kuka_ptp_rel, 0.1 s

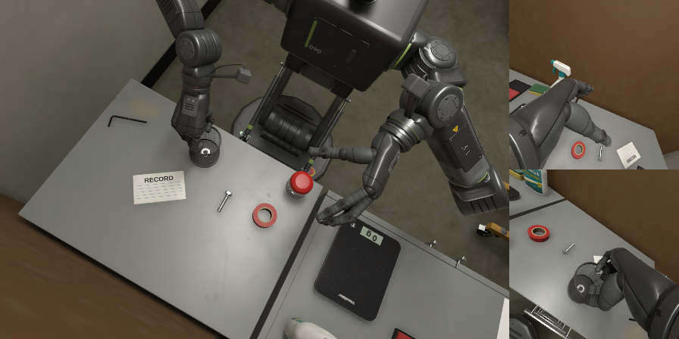R joints -36 128 46 125 -101 44 -108, 463 -163 96, -3 21 -98, 99 15 0, 16, tips 17 26 106, 17 69 108, 6 43 74, -10 42 64, -22 40 58. L joints 97 40 -47 120 53 -91 118, 519 95 331, 47 -70 -53, -84 -53 -5, 96, tips 15 12 123, 21 -106 124, 4 -106 125, -13 -107 122, -28 -104 102. Torso joints 209. Camera 745 8 853, -34 -3 -94, -47 87 14

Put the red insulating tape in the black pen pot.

R: PTP_REL {A1 1.06, A2 0.02, A3 0.36, A4 -0.36, A5 1.97, A6 0.58, A7 -1.25}
R: GRIP(15.7)
R: SET_ring({ring_x 0.0, ring_y -1.1, ring_z 0.8})
